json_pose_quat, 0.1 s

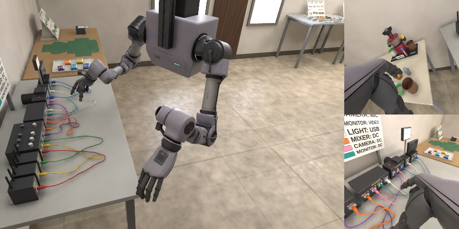R 319 -454 181, 51 3 -86, -21 -96 -16, 71, tips 15 -12 123, 26 105 124, 5 43 74, -11 40 66, -27 38 59. L 521 322 263, 0 0 -100, -100 0 0, 96, tips 15 12 123, 26 -106 124, 5 -106 125, -16 -106 122, -40 -102 103. Base. Camera 906 663 897, -66 -49 -57, -63 77 6
{"right": {"position": [0.319, -0.454, 0.181], "rotation": [0.048, -0.956, 0.124, -0.260], "gripper": 0.071, "thumb": [0.015, -0.012, 0.123], "index": [0.026, 0.105, 0.124], "middle": [0.005, 0.043, 0.074], "ring": [-0.011, 0.040, 0.066], "little": [-0.027, 0.038, 0.059]}, "left": {"position": [0.521, 0.322, 0.263], "rotation": [0.000, -0.707, 0.707, 0.000], "gripper": 0.096, "thumb": [0.015, 0.012, 0.123], "index": [0.026, -0.106, 0.124], "middle": [0.005, -0.106, 0.125], "ring": [-0.016, -0.106, 0.122], "little": [-0.040, -0.102, 0.103]}, "base": [0.000, 0.000, 0.000]}

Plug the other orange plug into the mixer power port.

{"done": true}
